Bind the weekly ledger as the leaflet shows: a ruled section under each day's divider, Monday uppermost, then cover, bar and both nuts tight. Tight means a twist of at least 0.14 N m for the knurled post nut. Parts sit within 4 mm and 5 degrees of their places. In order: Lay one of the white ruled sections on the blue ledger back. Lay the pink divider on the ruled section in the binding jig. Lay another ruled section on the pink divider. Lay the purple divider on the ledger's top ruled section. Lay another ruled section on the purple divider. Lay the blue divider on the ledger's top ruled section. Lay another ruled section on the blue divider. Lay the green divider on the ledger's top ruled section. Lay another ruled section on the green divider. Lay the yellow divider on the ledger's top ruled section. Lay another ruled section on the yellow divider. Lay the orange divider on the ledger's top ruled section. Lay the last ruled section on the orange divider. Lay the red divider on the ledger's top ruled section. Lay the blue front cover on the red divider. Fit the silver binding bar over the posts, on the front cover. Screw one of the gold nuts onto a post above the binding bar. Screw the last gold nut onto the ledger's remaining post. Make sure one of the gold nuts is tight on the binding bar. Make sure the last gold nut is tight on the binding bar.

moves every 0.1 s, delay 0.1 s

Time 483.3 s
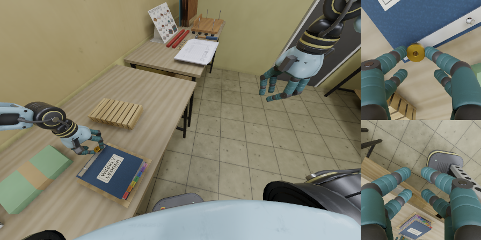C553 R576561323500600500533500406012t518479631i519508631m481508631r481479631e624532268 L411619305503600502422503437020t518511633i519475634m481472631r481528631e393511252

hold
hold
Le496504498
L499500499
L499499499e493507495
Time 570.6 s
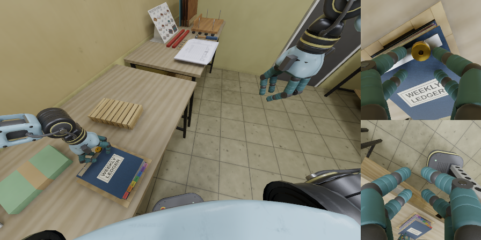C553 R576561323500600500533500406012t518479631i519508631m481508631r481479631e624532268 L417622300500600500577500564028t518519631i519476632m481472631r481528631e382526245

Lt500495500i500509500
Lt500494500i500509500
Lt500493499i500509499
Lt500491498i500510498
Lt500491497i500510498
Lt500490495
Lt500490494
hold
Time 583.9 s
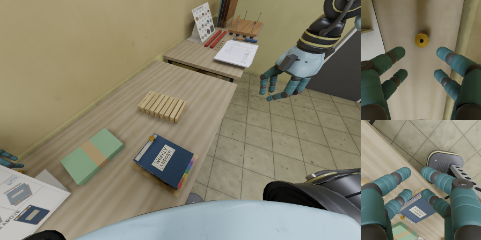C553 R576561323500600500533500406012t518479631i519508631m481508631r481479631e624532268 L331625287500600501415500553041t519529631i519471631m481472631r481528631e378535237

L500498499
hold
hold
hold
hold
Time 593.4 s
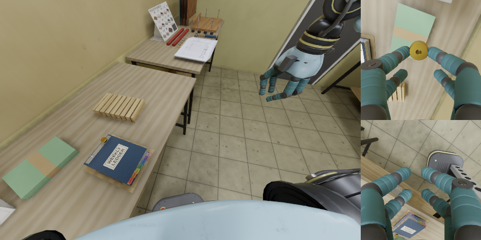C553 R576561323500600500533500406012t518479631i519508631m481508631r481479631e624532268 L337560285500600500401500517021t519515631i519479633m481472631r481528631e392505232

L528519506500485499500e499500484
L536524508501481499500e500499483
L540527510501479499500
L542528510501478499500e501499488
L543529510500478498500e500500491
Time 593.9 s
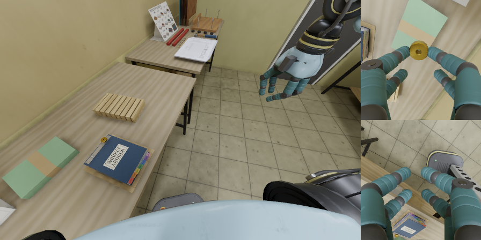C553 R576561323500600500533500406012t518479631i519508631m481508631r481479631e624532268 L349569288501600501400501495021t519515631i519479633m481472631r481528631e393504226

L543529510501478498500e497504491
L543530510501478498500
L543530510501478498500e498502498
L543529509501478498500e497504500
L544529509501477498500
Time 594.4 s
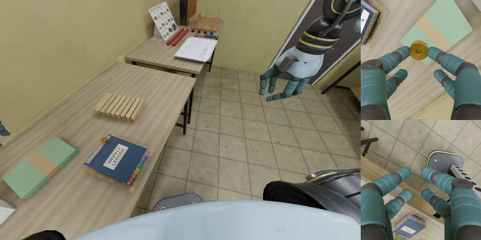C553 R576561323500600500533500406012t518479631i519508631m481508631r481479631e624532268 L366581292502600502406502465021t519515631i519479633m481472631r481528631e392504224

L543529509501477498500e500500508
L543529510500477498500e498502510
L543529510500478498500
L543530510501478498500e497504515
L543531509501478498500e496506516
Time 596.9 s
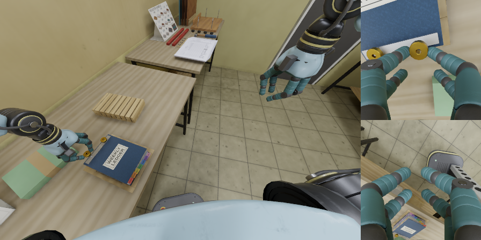C553 R576561323500600500533500406012t518479631i519508631m481508631r481479631e624532268 L404616299504600505442506419020t519515631i519479633m481472631r481528631e393506244

L500508499
L500507499
L500505498
L500503498e497503501
hold
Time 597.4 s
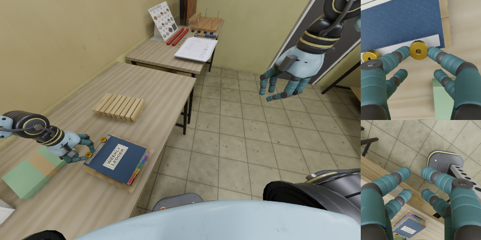C553 R576561323500600500533500406012t518479631i519508631m481508631r481479631e624532268 L404619299504600505441506419020t519515631i519479633m481472631r481528631e393507246

hold
hold
hold
hold
L500501499
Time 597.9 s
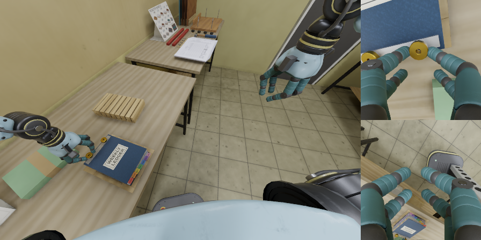C553 R576561323500600500533500406012t518479631i519508631m481508631r481479631e624532268 L404620299504600505442506419020t519515631i519479633m481472631r481528631e392508246

L500502499
L500503499
hold
L500502499
L500502499
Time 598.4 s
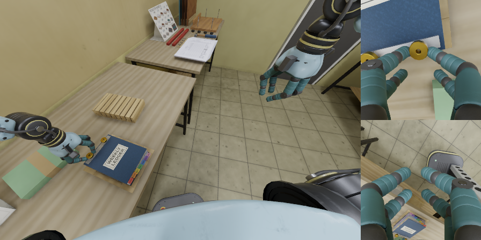C553 R576561323500600500533500406012t518479631i519508631m481508631r481479631e624532268 L404620299504600505442506419020t519515631i519479633m481472631r481528631e393508246

L500502499
hold
hold
L500501498
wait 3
L501501499500505500500
L501501500500512500500
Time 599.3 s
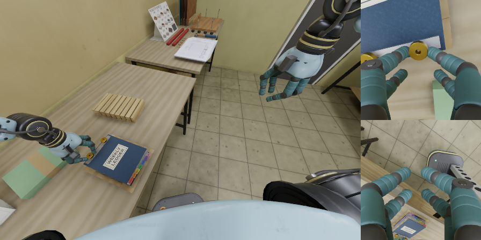C553 R576561323500600500533500406012t518479631i519508631m481508631r481479631e624532268 L404621299504600505442506419020t519515631i519478633m481472631r481528631e392509247

L502501502500521500500
L503500503500528500500
L504501503500532501500
L504501503500535501500
L505501502500535500500
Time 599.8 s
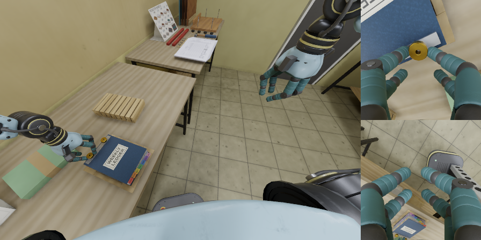C553 R576561323500600500533500406012t518479631i519508631m481508631r481479631e624532268 L405621300505600503420506441020t519515631i519478633m481472631r481528631e390512246

L505501502500536500500
L506501501501536500500
L506501501501536500500
L506501500500536500500
L506501500500536500500
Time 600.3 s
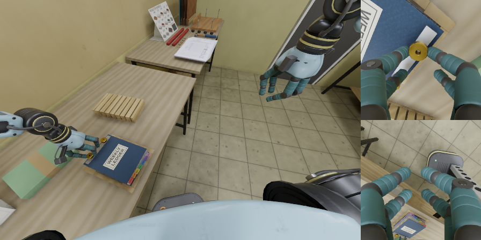C553 R576561323500600500533500406012t518479631i519508631m481508631r481479631e624532268 L407621301506600501401506485021t519515631i519478633m481472631r481528631e387516246

L506501499500535500500
L507501499500535500500
L506501498500536500500
L506501497500536500500
L506501496501536500500
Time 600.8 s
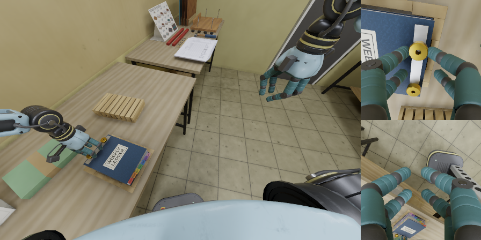C553 R576561323500600500533500406012t518479631i519508631m481508631r481479631e624532268 L409621301505600497406506533021t519515631i519478633m481472631r481528631e386518247

L506500495501536500500
L505501495500536500500
L505501494500535500500
L505501494500535500500
L504500493500535499500
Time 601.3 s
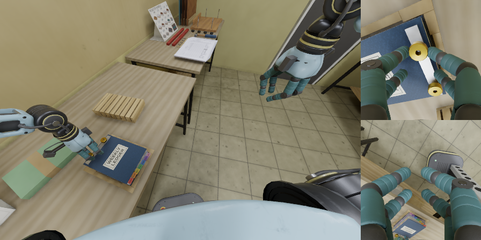C553 R576561323500600500533500406012t518479631i519508631m481508631r481479631e624532268 L411621300504600495432506573021t519515631i519478633m481472631r481528631e386519247

L503500493500536499500
L503500493500536500500
L503500493500536500500
L502500492500536500500
L501500492500535500500
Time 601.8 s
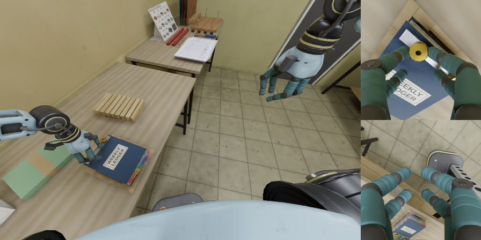C553 R576561323500600500533500406012t518479631i519508631m481508631r481479631e624532268 L412621298501600494474506596021t519515631i519479633m481472631r481528631e385520247

L501501492500535500500
L500501492500535500500
L500501492500535500500
L499501492500535500500
L498501492500535500500
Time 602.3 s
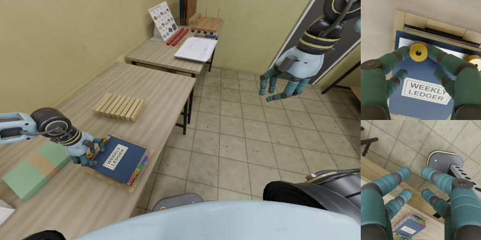C553 R576561323500600500533500406012t518479631i519508631m481508631r481479631e624532268 L412621296498600494522506597021t519515631i519479633m481472631r481528631e384521245

L497501492500535500500e495506492
L497501492500535500500
L496501493500535500500t499503500
L496500493500535500500t499504500
L495500494499535500500t499504500
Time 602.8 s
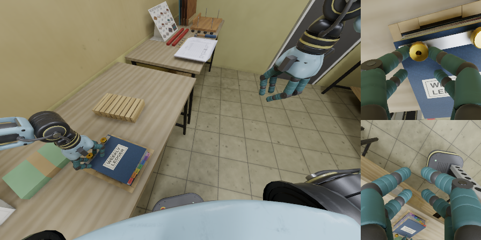C553 R576561323500600500533500406012t518479631i519508631m481508631r481479631e624532268 L412622294496600496565506576022t519518631i519480633m481472631r481528631e382523242

L496500495500535500500t499501499
L496500496500535500500t500497499
L496500496500535500500t501493499
L496499497500536500500
L496499497500536500500t501497500
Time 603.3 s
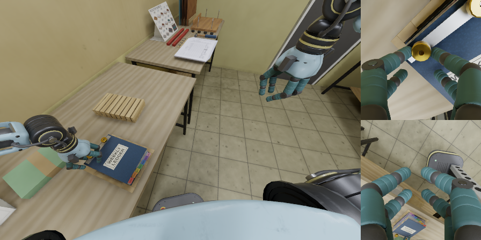C553 R576561323500600500533500406012t518479631i519508631m481508631r481479631e624532269 L410622292494600498593506537021t518519631i519482633m481472631r481528631e381524238

L495499498500536500500t500495500
L495500499500535500500t500494499
L494500500500535500500t500493498
L494500500500535500500t499492497
L494499501500535500500
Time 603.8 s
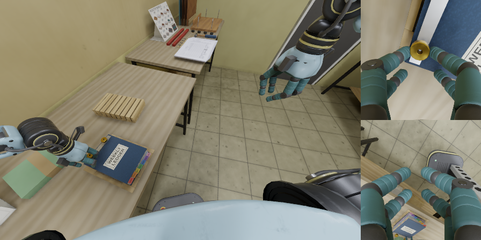C553 R576561323500600500533500406012t518479631i519508631m481508631r481479631e624532269 L408622292494600500599506490020t519517632i519481633m481472631r481528631e380525235

L494499501500535500500
L494499502500535500500
L494500502501535500500
L495500502501536500500
L495500503500536500500
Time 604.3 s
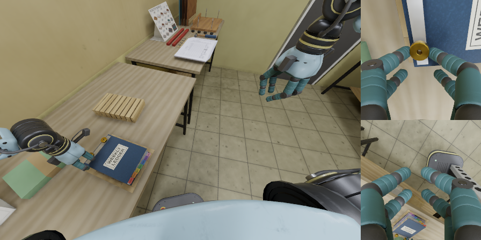C553 R576561323500600500533500406012t518479631i519508631m481508631r481479631e624532268 L406622293495600503583506445020t518516631i519480633m481472631r481528631e380526232

L496499503500535500500
L496499504500535500500
L497499504500535500500
L497500505500535500500
L498500505500535500500
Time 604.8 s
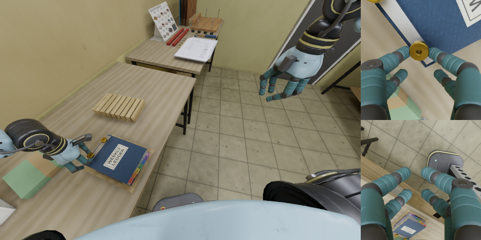C553 R576561323500600500533500406012t518479631i519508631m481508631r481479631e624532268 L404622294497600505548506412020t518516631i519480633m481472631r481528631e379527231

L498500505500534500500
L499500504500530500500
L499500503500524500500
L500500501500515500500
hold
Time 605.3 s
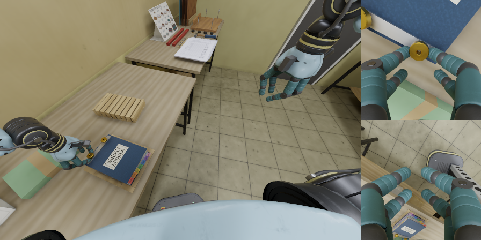C553 R576561323500600500533500406012t518479631i519508631m481508631r481479631e624532268 L404622296500600506508506400020t518516631i519480633m481472631r481528631e379529231

hold
hold
hold
Lt500510500i500494500
Lt500514499i500490500
Lt500514499i500490500
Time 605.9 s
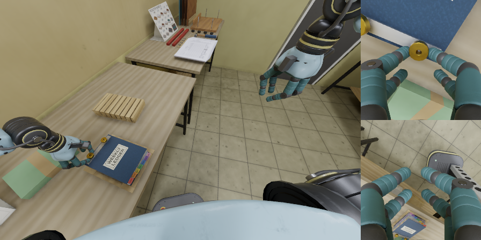C553 R576561323500600500533500406012t518479631i519508631m481508631r481479631e624532268 L404622296500600506504506400027t518520631i519477633m481472631r481528631e379529231

Lt500509500
Lt500502501i500499499
Lt501498501
Li500502498
hold
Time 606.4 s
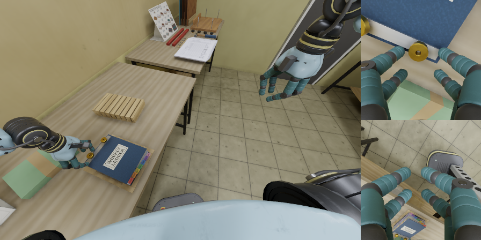C553 R576561323500600500533500406012t518479631i519508631m481508631r481479631e624532268 L404622296500600506504506400043t518529631i519471632m481472631r481528631e379529231

L500499499
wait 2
L501499497500490500500
L501499495500479500500
L503499493499462500500e502494501
L504499491499449499500
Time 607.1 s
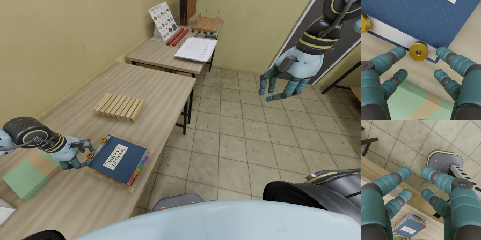C553 R576561323500600500533500406012t518479631i519508631m481508631r481479631e624532268 L404622295499600506516506402041t519528631i519472631m481472631r481528631e379528230

L507499491499440499500
L508499492499436499500
L509499493499435499500
L510499494499435499500e502494509
L510499496499435499500
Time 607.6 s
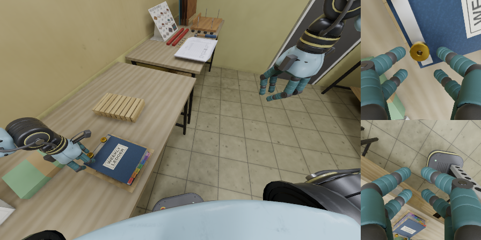C553 R576561323500600500533500406012t518479631i519508631m481508631r481479631e624532268 L406621293497600502583504445041t519528631i519472631m481472631r481528631e380526232

L511498498500435499500
L511499501500435499500
L511499502500435498500
L510499504501434498500
L509499505501434498500
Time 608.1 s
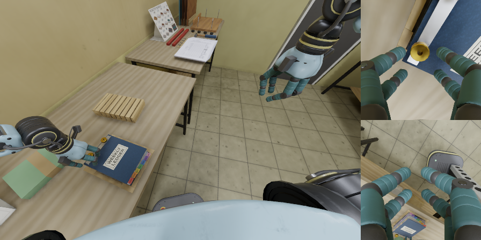C553 R576562323500600500533500406012t518479631i519508631m481508631r481479631e624532268 L410621293498600499595502530041t519528631i519472631m481472631r481528631e381525236

L507499506501435499500e505493512
L505499507501435499500
L504499509501435499500
L502499510501435499500
L501499510501435500500
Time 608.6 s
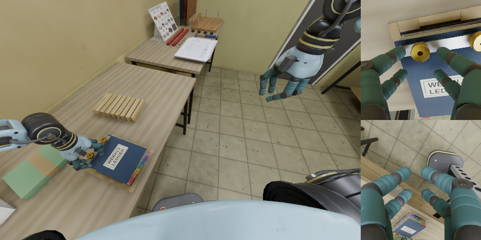C553 R576561323500600500533500406012t518479631i519508631m481508631r481479631e624532268 L412621295500600499536500593041t519528631i519472631m481472631r481528631e382522241

L499499509500435500500
L497500508500435500500
L496501508500434500500
L494500507500434500500
L493500506500435500500
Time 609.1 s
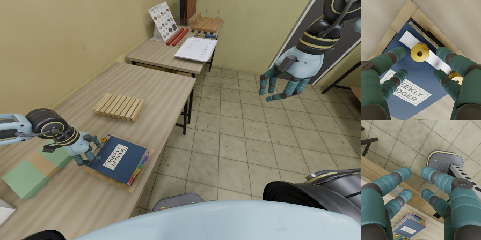C553 R576561323500600500533500406012t518479631i519508631m481508631r481479631e624532268 L411621299500600500449500586041t519528631i519472631m481472631r481528631e385519245

L491500505500435500500
L491500503500435500500
L490499502500435500500
L490499500500435500500
L490499497500435500500
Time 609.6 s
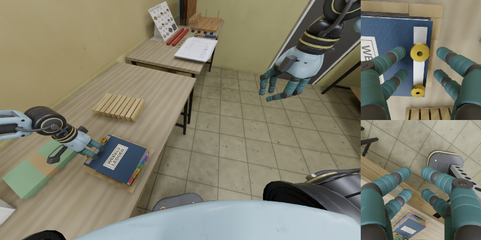C553 R576561323500600500533500406012t518479631i519508631m481508631r481479631e624532268 L409621301500600500401500514041t519528631i519472631m481472631r481528631e387516247

L490499496500436501500
L491500495500445501500
L493500495500456501500
L496500496500472500500
hold
